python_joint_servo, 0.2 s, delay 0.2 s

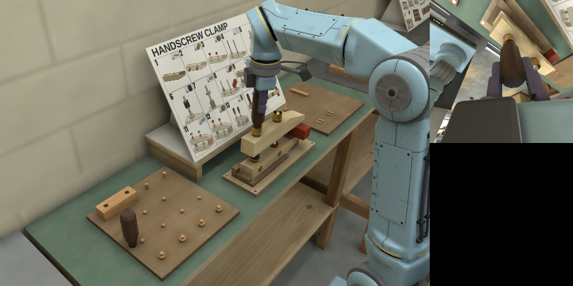R joints 21 5 6 91 -32 101 -98, 447 -109 222, 0 0 -100, 78 -62 0, 29. Torso joints 299. Base. Camera 16 562 665, 53 -63 -57, -76 -65 0
arm.servo_j([0.374, 0.093, 0.109, 1.589, -0.551, 1.760, -1.708])
arm.gripper.move(0.029)
torso.move(0.299)
base.move(0.000, 0.000, 0.000)

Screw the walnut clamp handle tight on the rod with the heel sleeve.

arm.servo_j([0.311, 0.108, 0.065, 1.570, -0.549, 1.761, -0.907])
arm.gripper.move(0.000)
